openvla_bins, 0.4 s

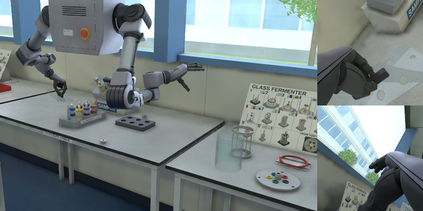R 171 -130 1669, 81 43 39, 50 -86 -8, 96, tips 15 -12 123, 26 105 124, 5 106 125, -16 106 122, -40 102 103. L -643 -79 2244, -3 96 27, -86 11 -50, 7, tips 15 -36 124, 21 -59 125, 5 -58 125, -12 -43 55, -28 -40 51. Base. Camera 1425, 3 -96 -27

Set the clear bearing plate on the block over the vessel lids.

128 128 128 128 128 128 255 128 128 128 128 128 128 128 128 128 128 128 128 128 128 128 164 119 70 127 175 139 0 128 128 128 128 128 128 128 128 128 128 128 128 128 128 128 128 128 128
